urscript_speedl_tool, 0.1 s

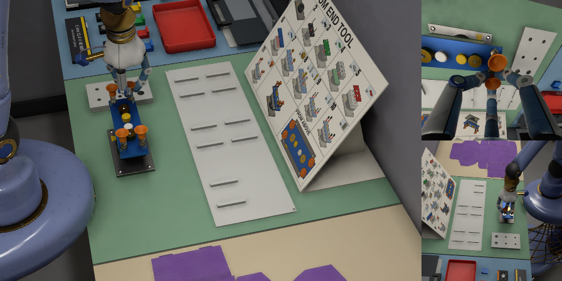R -181 974 1196, 2 100 8, 12 -9 99, 9, tips 0 -11 146, 12 7 146, -12 7 146. Base. Camera 1092, 0 69 73, 100 0 0

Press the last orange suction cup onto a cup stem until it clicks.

speedl(in_tool([-0.003, 0.005, -0.005, 0.00, 0.00, 0.00]), a=5)
rq_move(255)
set_thumb([0.000, 0.000, 0.000])
set_index([0.000, 0.000, 0.000])
set_middle([0.000, 0.000, 0.000])
set_base([0.000, 0.000, 0.00])
